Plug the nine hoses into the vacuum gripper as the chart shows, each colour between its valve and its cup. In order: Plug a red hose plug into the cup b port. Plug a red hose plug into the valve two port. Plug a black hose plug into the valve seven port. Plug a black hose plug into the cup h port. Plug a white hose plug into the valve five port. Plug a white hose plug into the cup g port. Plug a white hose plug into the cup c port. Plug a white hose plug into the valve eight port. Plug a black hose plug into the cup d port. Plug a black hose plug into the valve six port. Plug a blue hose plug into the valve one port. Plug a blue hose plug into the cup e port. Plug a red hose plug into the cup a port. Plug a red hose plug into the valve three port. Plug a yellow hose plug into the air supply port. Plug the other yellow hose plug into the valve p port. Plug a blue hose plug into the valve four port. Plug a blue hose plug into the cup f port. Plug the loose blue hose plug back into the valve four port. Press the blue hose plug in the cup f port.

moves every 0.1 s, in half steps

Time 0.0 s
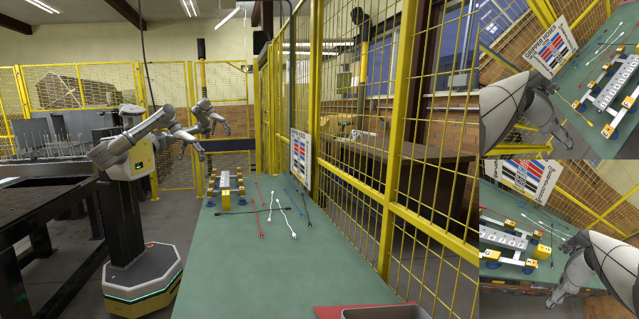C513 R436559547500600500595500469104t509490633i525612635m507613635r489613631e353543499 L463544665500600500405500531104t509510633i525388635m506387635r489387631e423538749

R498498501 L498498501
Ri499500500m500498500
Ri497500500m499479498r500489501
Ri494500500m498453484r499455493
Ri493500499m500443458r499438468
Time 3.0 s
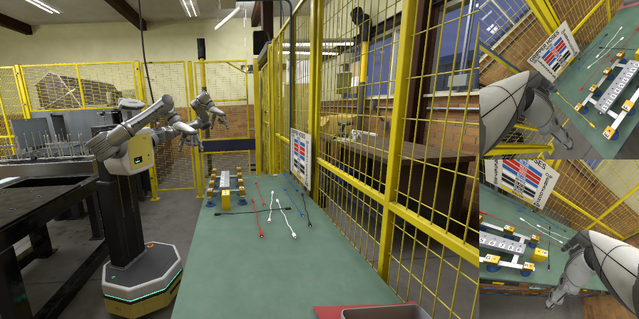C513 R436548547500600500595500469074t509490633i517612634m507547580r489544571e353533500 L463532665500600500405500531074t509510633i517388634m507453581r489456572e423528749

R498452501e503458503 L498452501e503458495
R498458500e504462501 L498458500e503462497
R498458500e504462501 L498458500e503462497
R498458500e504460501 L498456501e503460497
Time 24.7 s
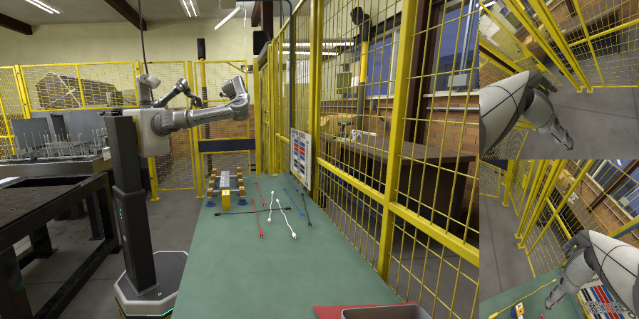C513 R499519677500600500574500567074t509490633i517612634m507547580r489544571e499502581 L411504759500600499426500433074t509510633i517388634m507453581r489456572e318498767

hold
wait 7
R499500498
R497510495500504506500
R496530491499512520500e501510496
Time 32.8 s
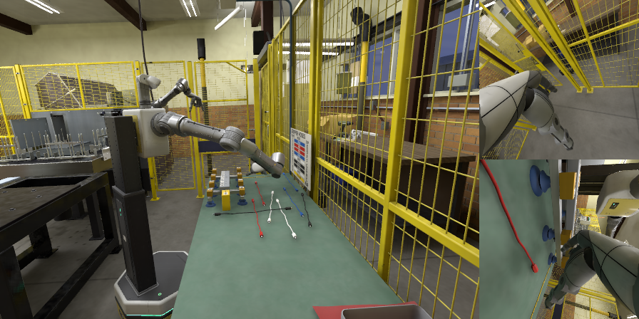C513 R521609625496557582400496498071t509491633i517610635m507547580r489544571e487538543 L411504758500600500426500433074t509510633i517388634m507453581r489456572e318498767

R492526549500494498500t502509500i500488501
R494538546500496498500t502510500i500488500
R495546528t502510500i500490498
R496548509t502510498i500490494
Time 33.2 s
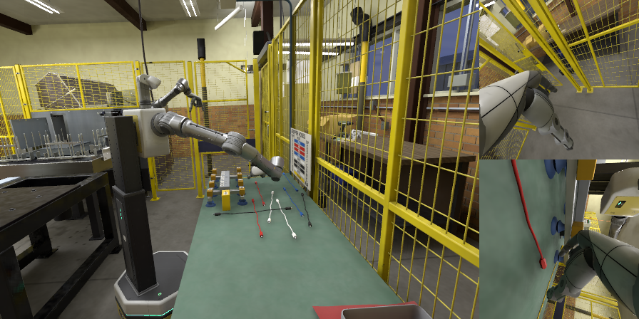C513 R521617632494557582400497495049t511505634i517593634m507547580r489544571e489545551 L411504759500600499426500433074t509510633i517388634m507453581r489456572e318498767

R498546500t502510494i499490491
R498538500500500500500t503510491i500491491
R496526499t502509491i500491495
R496518499t502509494i501491498
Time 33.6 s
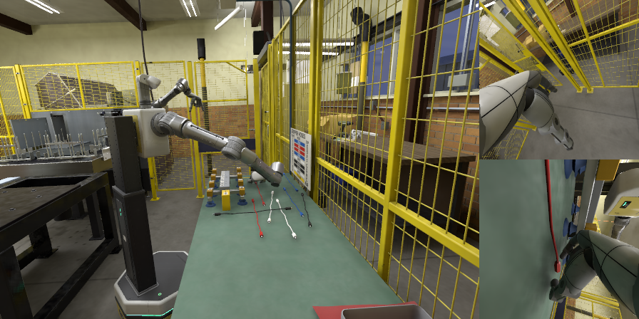C513 R520625632494557582400496495029t514518624i517580624m507547580r489544571e488551555 L411504759500600500426500433074t509510633i517388634m507453581r489456572e318498767

Rt502509497i501490499
R497504497i501494499
Rt500501500i501495500
Rt500499500i501495500
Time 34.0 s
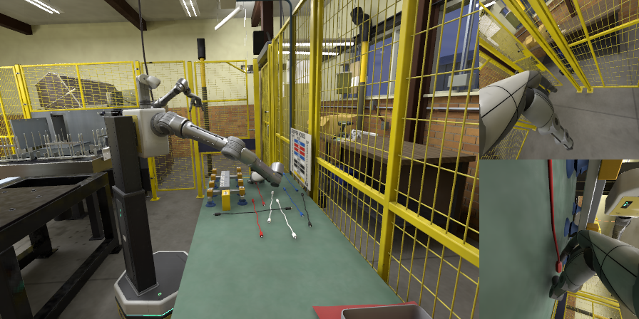C513 R520625633494557582400497495022t515522622i517573624m507547580r489544571e488552555 L411504759500600499426500433074t509510633i517388634m507453581r489456572e318498767

Rt500501500
Rt501505500i501494500
hold
Rt501505500i501494499
Rt501505500i501493499
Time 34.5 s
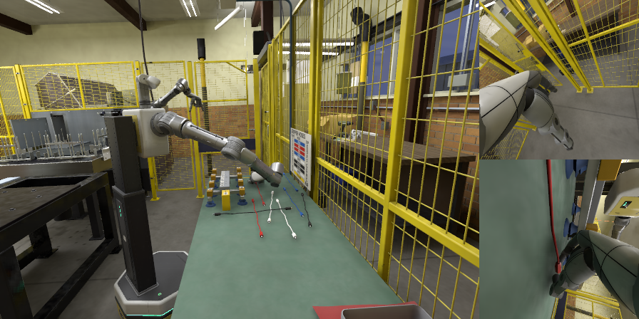C513 R520625632494557582400496495017t516526622i518571625m507547580r489544571e488552555 L411504759500600499426500433074t509510633i517388634m507453581r489456572e318498767

Rt501505500
R500500500t501505500i501493499
R498492500t501505500i501493499
R498480500t501505500i501494499
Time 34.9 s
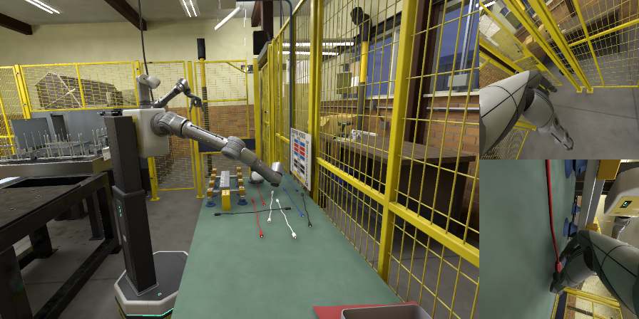C513 R520624633494557582400496495008t517531622i519565624m507547580r489544571e488551555 L411504759500600499426500433074t509510633i517388634m507453581r489456572e318498767

R499466498t501505500i501495500
R499456498t501505500i501495500
R496448499t501505500i500495500
R496456499t501505500i500495500
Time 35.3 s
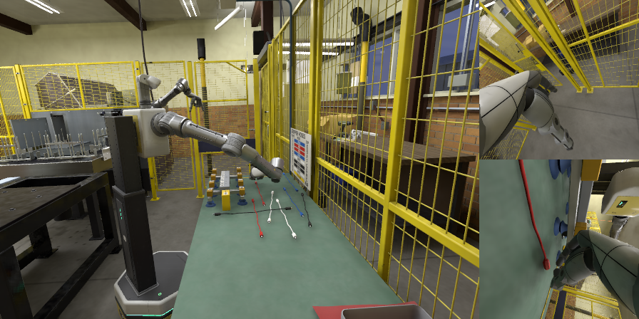C513 R520616632494557582400497495000t518538622i520559624m507547580r489544571e489545551 L411504758500600499426500433074t509510633i517388634m507453581r489456572e318498767

R498476500t501505500
Rt501505500
Rt501505500
Rt500502499i500497498
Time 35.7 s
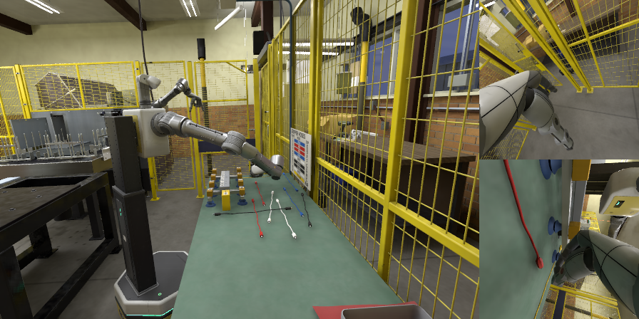C513 R521614632494557582400497495000t518543623i519556625m507547580r489544571e489544550 L411504759500600499426500433074t509510633i517388634m507453581r489456572e318498767

Rt501507497i502492495m500500498r500500498
Rt501512495i503487493m500500496r500500497
R496496499t501513494i503486492r500500497
Rt501513495m500500497r500500497
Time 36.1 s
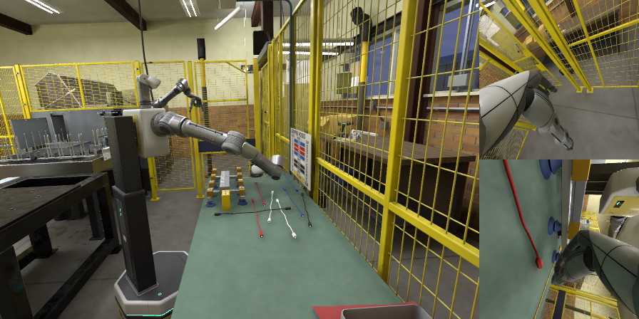C513 R520614632494557582400497495000t519544622i520554623m507547576r489544568e489544550 L411504758500600499426500433074t509510633i517388634m507453581r489456572e318498767

R496496501t501513495m500500497r500500497
Rt501513495m500500497r500500497
Rt501513494m500500497r500501497
R497496497t501512495i503488493
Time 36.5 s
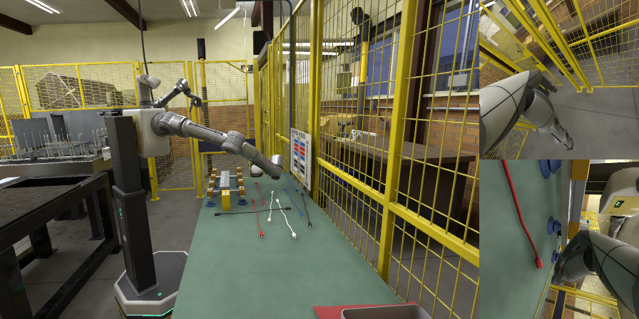C513 R520613632494557582400497495000t519544622i520554623m507547573r489545564e489544550 L411504759500600499426500433074t509510633i517388634m507453581r489456572e318498767

R498494491t500506497i501494495m500500501r500500501
R498490485500502500500t499495500i500507499m500500502r500499505
R499486481t498488500i498515500m500500502r500499506
R497484479500502500500t498487501i498515501m500500502r500499506e501484490
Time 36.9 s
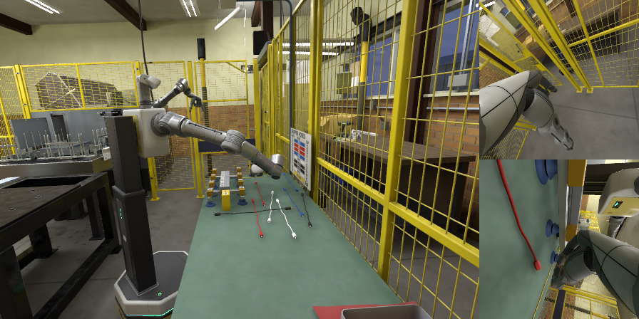C513 R520611629495557582400497496004t517536622i519565623m507547574r489544569e488542547 L411504758500600499426500433074t509510633i517388634m507453581r489456572e318498767

R497486479m500500502r500500503
R499486481500502500500m500500502
R499486481t500499500m500500505
R499486481
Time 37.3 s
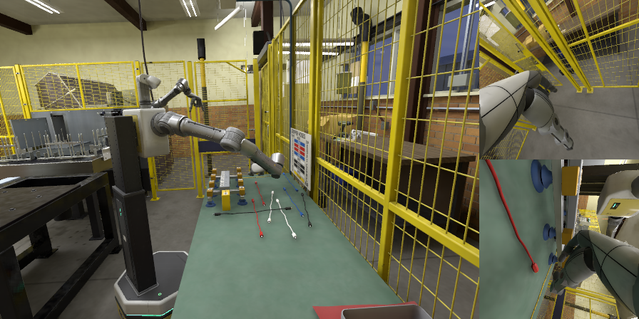C513 R521609626496557582400497498012t516530622i518571623m507547578r489544571e488538544 L411504759500600499426500433074t509510633i517388634m507453581r489456572e318498767

R497486481500502500500
R498486483
R499490489
hold
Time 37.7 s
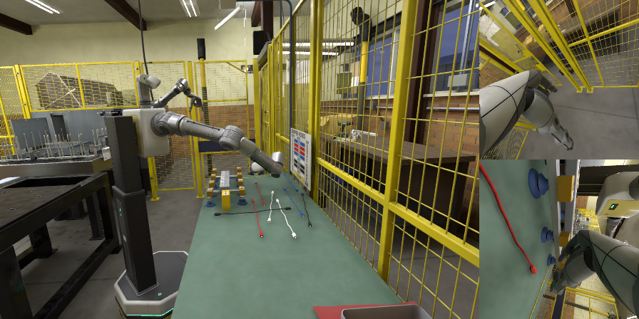C513 R521607622497557582400496499013t516530622i518571623m507547580r489544571e487536541 L411504758500600499426500433074t509510633i517388634m507453581r489456572e318498767

R498498500
hold
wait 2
R497506520500498498500
R498516539
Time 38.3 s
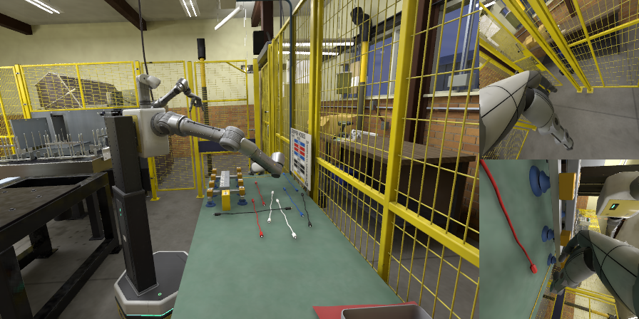C513 R521608625496557582400497498013t516530622i518571623m507547580r489544571e487537542 L411504758500600500426500433074t509510633i517388634m507453581r489456572e318498767

R501530546500496500500
R500540539
R498550524
R498550508
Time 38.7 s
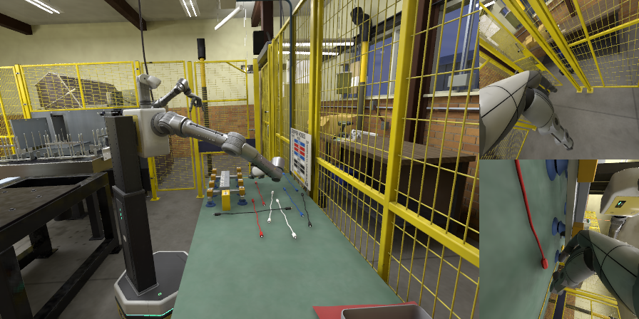C513 R521616632495557582400496496013t516530622i518571623m507547580r489544571e489545551 L411504759500600499426500433074t509510633i517388634m507453581r489456572e318498767

R498544500
R498536500
R498528500
R498518500
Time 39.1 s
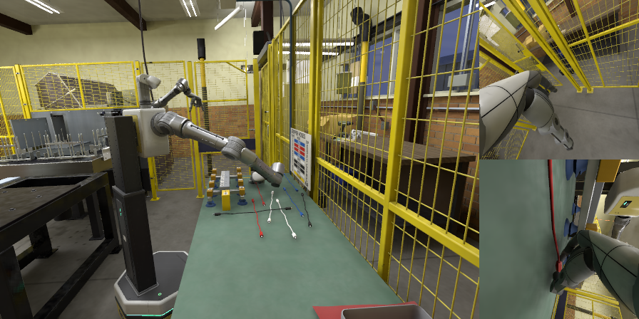C513 R522625632495557582400497496012t516531622i518571623m507547580r489544571e488551555 L411504758500600500426500433074t509510633i517388634m507453581r489456572e318498767

R498508500
Rt500503501i500497500
Ri501495500
Rt501504501
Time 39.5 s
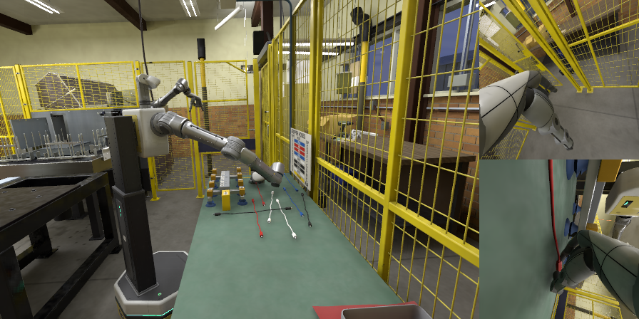C513 R522625632495557582400497496010t517532622i518569624m507547580r489544571e488552555 L411504759500600499426500433074t509510633i517388634m507453581r489456572e318498767

Rt501504500i501495500
Rt501505500i501495500
R494508499i501494500
Rt501505500i501494500
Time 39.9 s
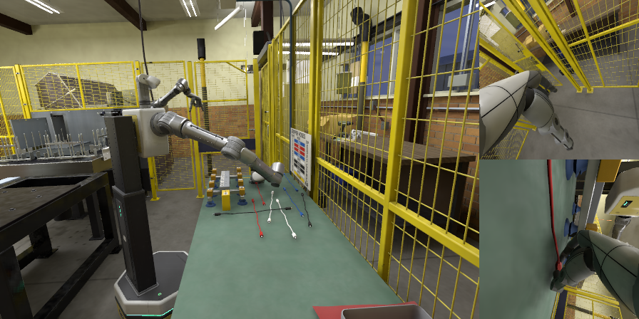C513 R522625632495557582400497496007t517533622i518567624m507547580r489544571e488551555 L411504759500600499426500433074t509510633i517388634m507453581r489456572e318498767

Rt501505500i501494500
R498504500t501505500i501493499
R498496500t501506500i501493499
R498484500t500502499i501497498
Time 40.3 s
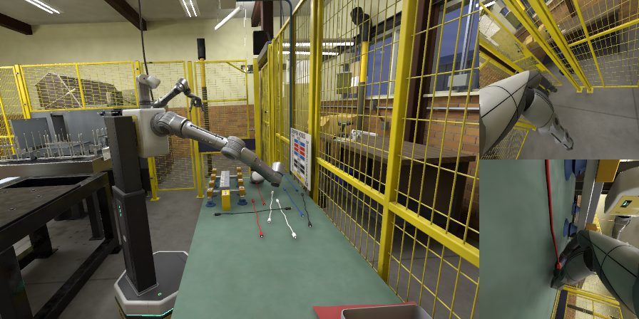C513 R521624632495557582400497496002t517537623i519563625m507547580r489544571e488551555 L411504759500600499426500433074t509510633i517388634m507453581r489456572e318498767

R498470500t500506497i501493496m500500498r500500499
R496456499t501510496i502489494m500500496r500500497
R496448499t500507498i501493497r500500497
R496456499t500506498m500500497r500500497
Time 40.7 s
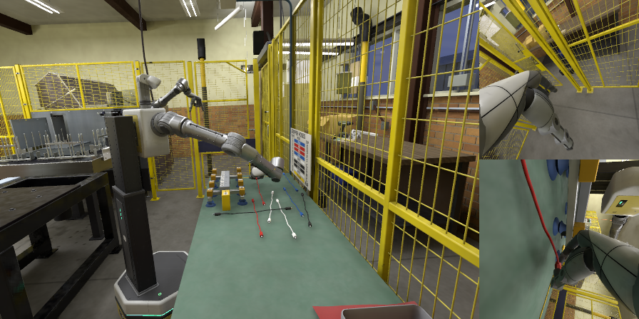C513 R521615631495557582400497497001t517537622i519563624m507547577r489544568e489546551 L411504758500600499426500433074t509510633i517388634m507453581r489456572e318498767

R498476500500498500500t500506498m500500497r500500497
Rm500500497r500500497
Rm500500497r500500497
Rm500500497r500501497
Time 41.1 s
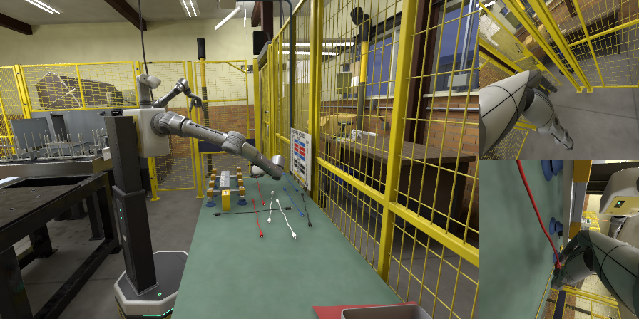C513 R522614632495557582400497496002t517537622i519563624m507547573r489544564e489544550 L411504759500600499426500433074t509510633i517388634m507453581r489456572e318498767

hold
R499494504502504500500m500500497r500501497
R508490510508512502500
R516486519512522503500
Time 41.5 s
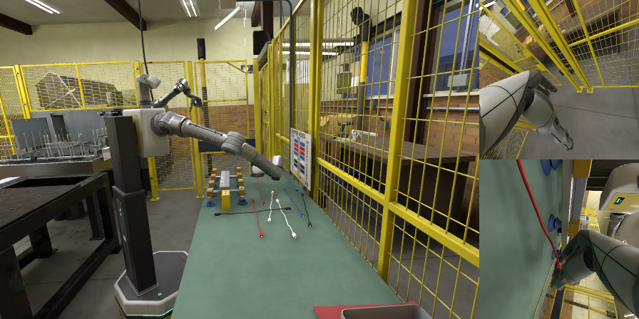C513 R523613633499555584400496501002t517537622i519563624m507547569r489545561e489544550 L411504759500600499426500433074t509510633i517388634m507453581r489456572e318498767

R522482526513528505500t500507498i501493497m500501498r500502499
R525478531515532508500t501509497i502492496
R525478533516534508500t501510497i502490496e494514492
R525478533516534510500t501511496i502489494
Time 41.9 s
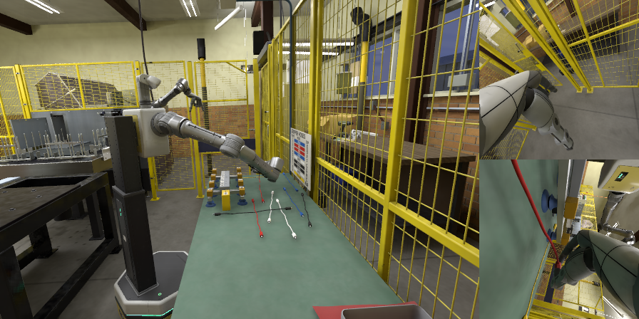C513 R528609639513547587403490520002t518538622i519563624m507548568r489547560e487547547 L411504758500600499426500433074t509510633i517388634m507453581r489456572e318498767

R525478531514534512500t501512496i502488494
R527476532513534514500t501514495i502486493
R527476534513534516500t501514495
R527476534510534517500t501514495
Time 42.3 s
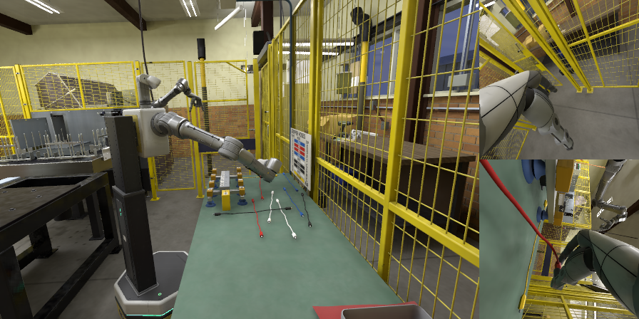C513 R535605646529542586411477541001t518538622i519562624m507548568r489547560e485550545 L411504758500600499426500433074t509510633i517388634m507453581r489456572e318498767

R527478534510532519500t501514495
R528474534510532519500t501514495
R528474534507532520500t501514495
R527474534507530522500t501514495
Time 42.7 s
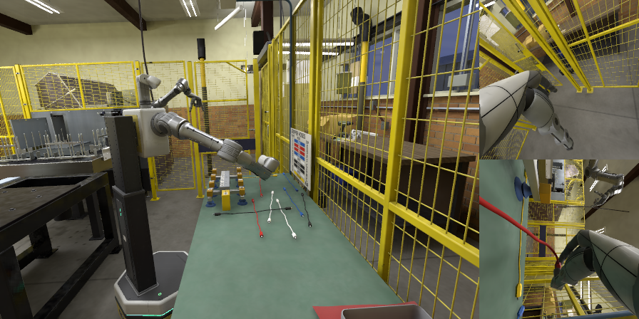C513 R542600653541543580427463557001t518538622i519562624m507548568r489547560e484553545 L411504759500600499426500433074t509510633i517388634m507453581r489456572e318498767

R523474531506530524500t501514495
R520474528504530524500t501514495i502487494
R515474522502528525500t501514495
R508476517501526527500t501514495
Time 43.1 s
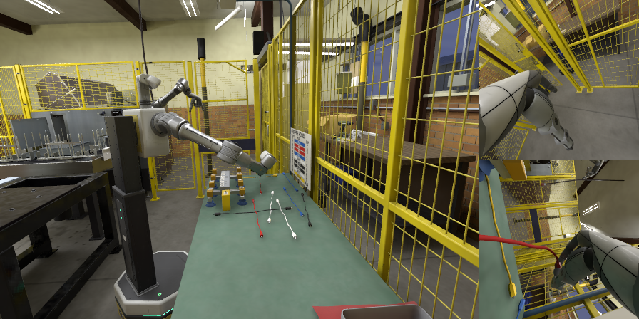C513 R547596659549549572448450569001t518538622i519562624m507548568r489547560e483554545 L411504759500600499426500433074t509510633i517388634m507453581r489456572e318498767

R503478511501526529500t501514495
R498480508501524529500t501514495
R493480502501522529500t501514495
R486482497498522531500t501511496i502489495
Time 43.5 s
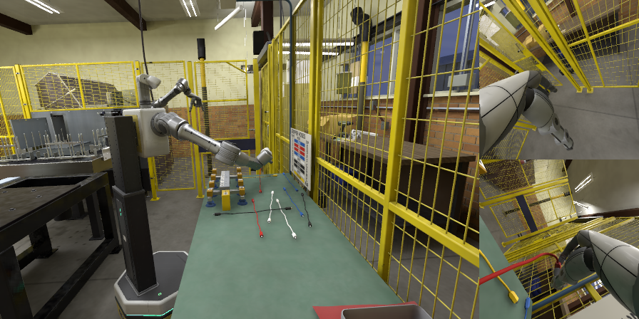C513 R547592660548561563476440576001t518538622i519562624m507548568r489547560e481555542 L411504759500600499426500433074t509510633i517388634m507453581r489456572e318498767

R482482491496520530500t501507498i502493497m500501500
R475484485496520530500t500506498i501494497
R470486480498518532500t501507497i501493496
R465486477498516532500t501506498i501494497
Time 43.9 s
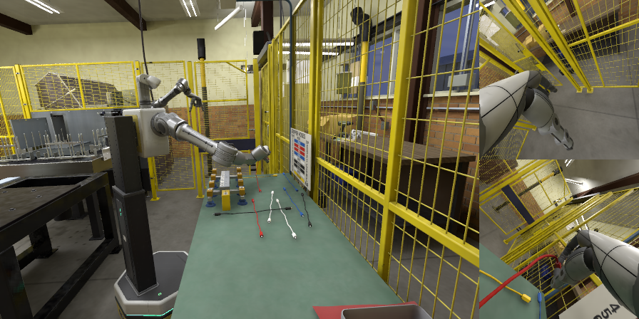C513 R542590657540573555501439580002t518538622i519563624m507549568r489547560e478555537 L411504759500600499426500433074t509510633i517388634m507453581r489456572e318498767

R461486474495514534500t501508497i502493497
R460488469494514533500t501509497i502491496
R460488469494514533500t501510496i501490495
R460490471493512535500t501512496i501488495
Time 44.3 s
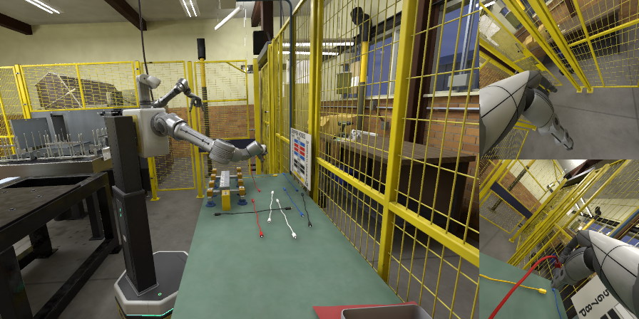C513 R534588650526584548523446581002t518538622i519563624m507549568r489547560e475550529 L411504759500600499426500433074t509510633i517388634m507453581r489456572e318498767

R462490472493510535500t501513495i502487494
R462490472493508535500t502514495
R460490469491508537500t502514495
R460488469491508537500t502514495
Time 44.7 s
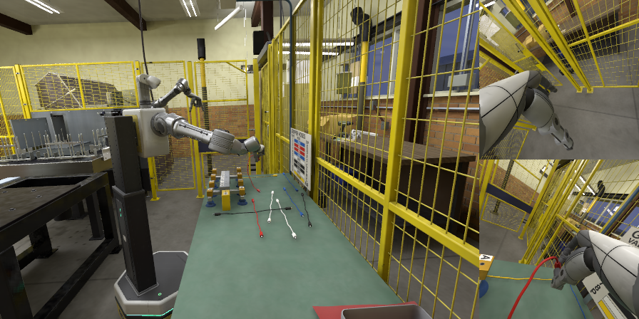C513 R526587644506590542541459581002t518538622i519562624m507549568r489547560e476538524 L411504759500600499426500433074t509510633i517388634m507453581r489456572e318498767

R460488469491506535500e508422492
R460490469491504535500
R458492469491504537500
R457492466491504537500
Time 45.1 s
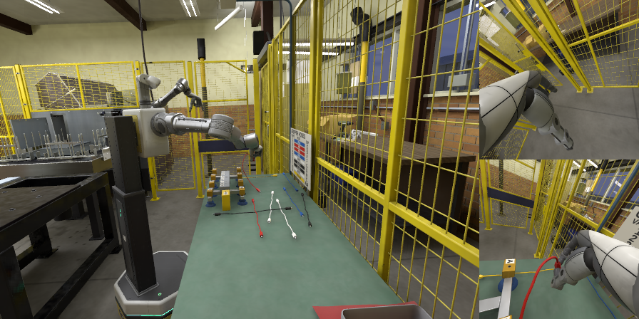C513 R517585637484591537553476581002t518538622i519562624m507549568r489547560e477520522 L411504758500600500426500433074t509510633i517388634m507453581r489456572e318498767

R456494464491502537500
R450498460489500536500
R439502456489500536500
R432512452492498533500
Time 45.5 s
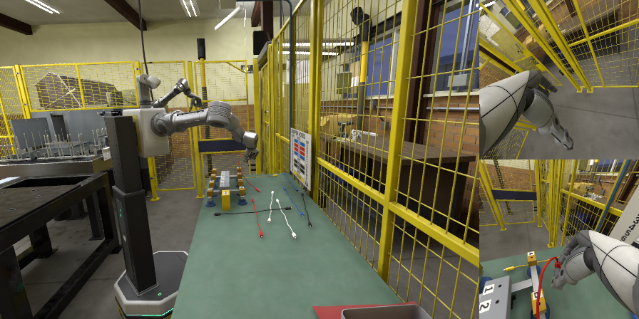C513 R507586630464588532558494581002t518538622i519562624m507549568r489547560e475506521 L411504759500600499426500433074t509510633i517388634m507453581r489456572e318498767

R430524449494498525500
R442538458494498517500
R467548477
R487542493499498504500t501512496i502489495
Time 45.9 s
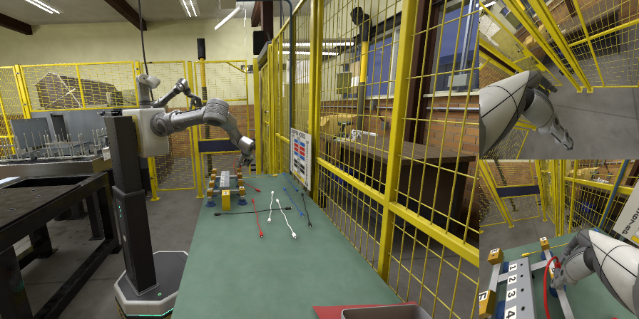C513 R495594621452583529557505582002t518538622i519562624m507549568r489547560e473504519 L411504758500600499426500433074t509510633i517388634m507453581r489456572e318498767

R498520500t501507497i501493497
R500504500t501506498i501495498
R496498499
hold
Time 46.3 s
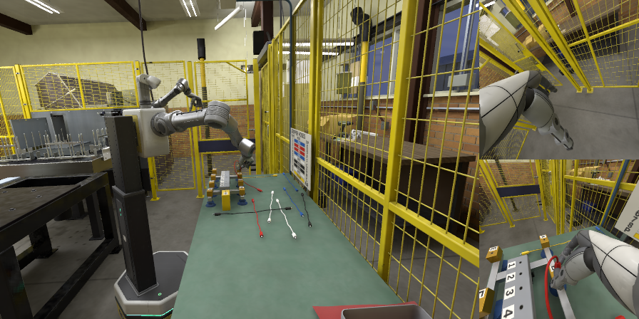C513 R496596621452583529557505582002t518538622i519563624m507549568r489547560e473507519 L411504759500600499426500433074t509510633i517388634m507453581r489456572e318498767

Ri501494497
hold
hold
hold
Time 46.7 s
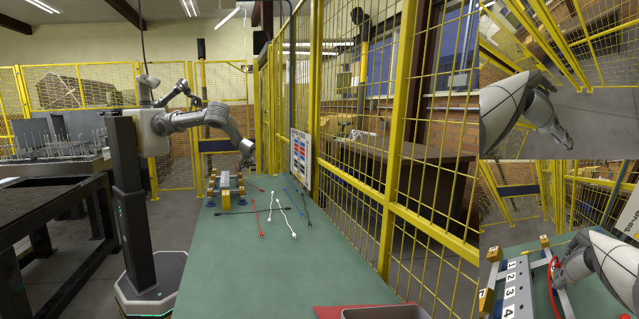C513 R496596621452583528557505582002t518538622i519563624m507549568r489547560e473507519 L411504759500600499426500433074t509510633i517388634m507453581r489456572e318498767

hold
hold
hold
hold
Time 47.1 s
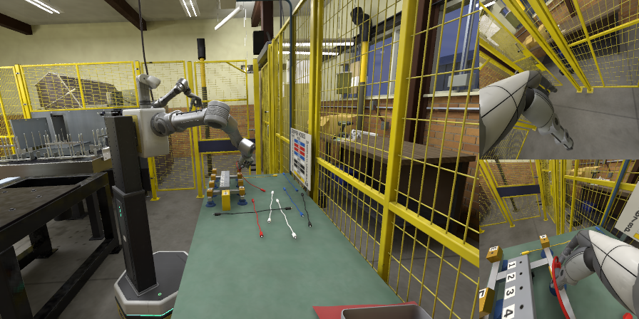C513 R496596621452583528557505582002t518538622i519563624m507549568r489547560e473506519 L411504758500600499426500433074t509510633i517388634m507453581r489456572e318498767

hold
hold
hold
hold
hold
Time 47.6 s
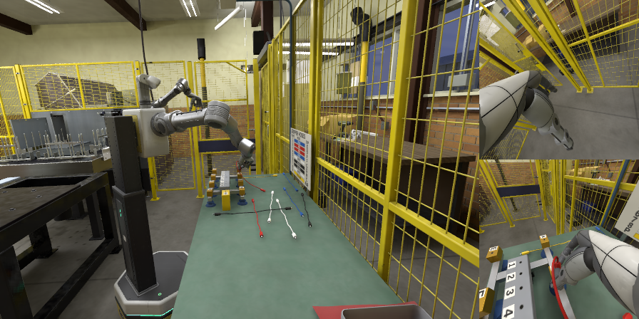C513 R496596621452583528557505582002t518538622i519563624m507549568r489547560e473506519 L411504759500600499426500433074t509510633i517388634m507453581r489456572e318498767

hold
R498506501506492500500
R495512503512484501500
R494514500510486502500
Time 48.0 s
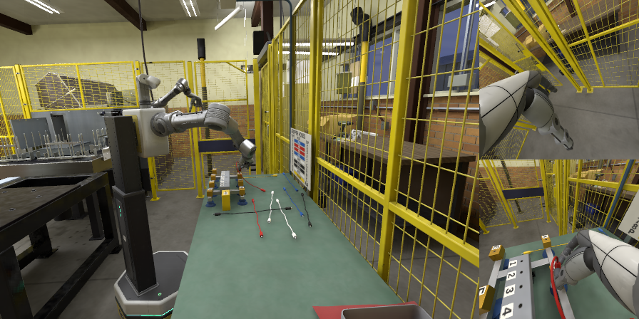C513 R495597621450582529553502585002t518538622i519563624m507549568r489547560e474510519 L411504759500600499426500433074t509510633i517388634m507453581r489456572e318498767

R496512499
R496508499
R496508499
R498506500
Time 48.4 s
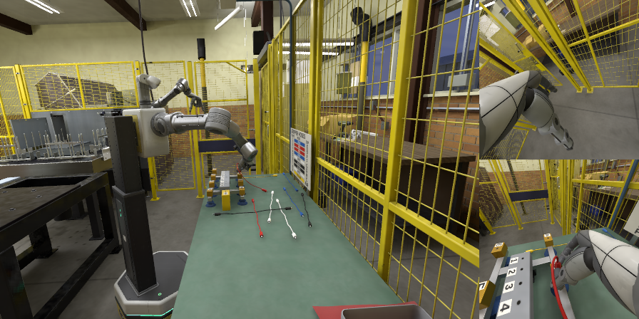C513 R495600621449581529550501587002t518538622i519563624m507549568r489547560e474514519 L411504758500600499426500433074t509510633i517388634m507453581r489456572e318498767

R498506500i501494498
hold
Rt501507498
Rt501508497i501492496
